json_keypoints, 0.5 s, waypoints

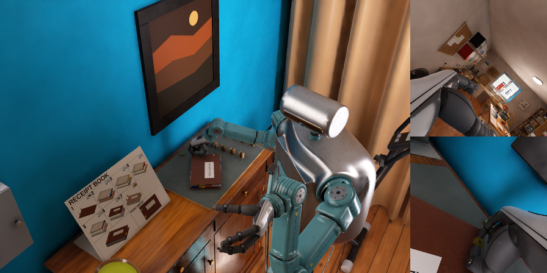R 342 -558 43, 0 0 -100, 85 -53 0, 7, tips 17 31 106, 18 62 108, 7 45 63. L 465 407 611, 99 -11 0, -11 -99 0, 96, tips 15 12 123, 21 -106 124, 4 -106 125. Base. Camera 622 1024 1339, -16 -79 -59, -97 22 -3
{"right": {"points": [342.3, -558.0, 162.8, 330.6, -550.5, 42.9, 353.6, -564.9, 42.8], "thumb": [17.3, 31.4, 106.3], "index": [17.8, 62.3, 107.6], "middle": [6.8, 44.5, 63.2]}, "left": {"points": [345.6, 421.0, 611.0, 458.2, 349.8, 611.2, 471.4, 465.0, 611.0], "thumb": [15.1, 12.0, 123.1], "index": [21.2, -105.6, 124.2], "middle": [4.1, -106.2, 125.3]}, "base": [0.0, 0.0, 0.000]}

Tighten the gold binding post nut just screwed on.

{"right": {"points": [341.8, -556.2, 162.7, 341.7, -545.9, 42.8, 341.6, -565.9, 42.7], "thumb": [18.5, 37.4, 103.7], "index": [19.0, 55.4, 104.3], "middle": [6.8, 45.0, 62.7]}, "left": {"points": [345.6, 421.3, 611.0, 458.2, 350.0, 611.2, 471.4, 465.2, 611.0]}}
